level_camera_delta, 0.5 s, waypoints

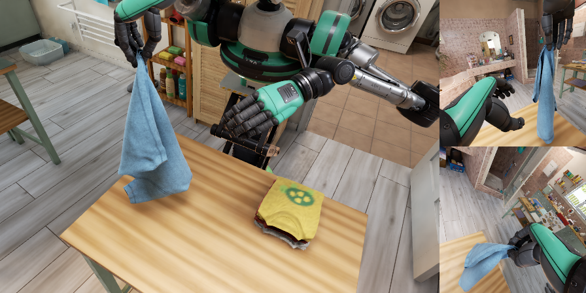R -135 254 488, -6 100 0, -99 -6 -8, 0, tips 16 45 122, 22 57 126, 4 55 124, -12 50 122, -28 53 109. L 59 363 456, -64 76 10, 56 37 74, 60, tips 15 -10 125, 21 -84 125, 4 -84 125, -13 -85 122, -27 -87 109. Base. Camera 745, 4 70 71, 100 -6 0

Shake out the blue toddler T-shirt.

R500500500t501516492i498484494m500495498r500500500l500500500 L458528496516480517485t500485498i500509499m500505499r500506500l499505500 B500500500
